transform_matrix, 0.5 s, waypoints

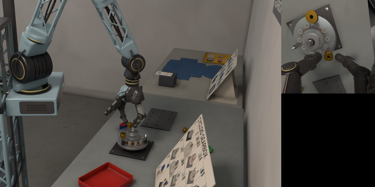R 489 -91 106, 0 0 -100, -69 72 0, 32, tips 0 -28 175, 30 120 161, 0 28 179, -30 127 155. Camera 334 -1448 792, 13 92 -37, 99 -12 5
matrix: -0.724 -0.689 -0.001 0.489 -0.689 0.724 -0.001 -0.091 0.002 0.000 -1.000 0.106; gripper: 0.032; thumb: 0.000 -0.028 0.175; index: 0.030 0.120 0.161; middle: 0.000 0.028 0.179; ring: -0.030 0.127 0.155

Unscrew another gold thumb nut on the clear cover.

matrix: -0.965 0.261 0.001 0.490 0.261 0.965 0.001 -0.091 -0.001 0.001 -1.000 0.106; gripper: 0.033; thumb: 0.000 -0.029 0.176; index: 0.030 0.125 0.157; middle: 0.000 0.028 0.178; ring: -0.030 0.125 0.157
